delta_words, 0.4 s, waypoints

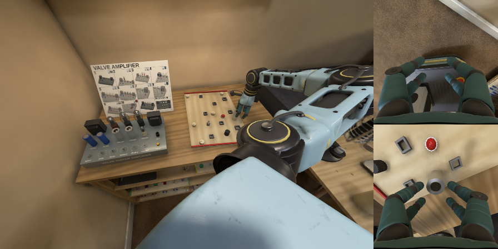R 311 506 513, 1 100 0, 34 0 94, 43, tips 18 -30 131, 19 30 131, -19 29 131, -19 -29 131. L -216 980 -309, 7 99 -7, -60 10 79, 40, tips 19 28 131, 19 -28 131, -19 -28 131, -19 27 131. Base. Head -47 50. Camera 1398, 0 77 64, 100 0 0

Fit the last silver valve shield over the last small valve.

R near 1 tipaway 0 close 19t500508500i500491499m500492499r500508500 L right 0 tipaway 0 close 1t500500500i500500500m500499500r500501500 B500500500
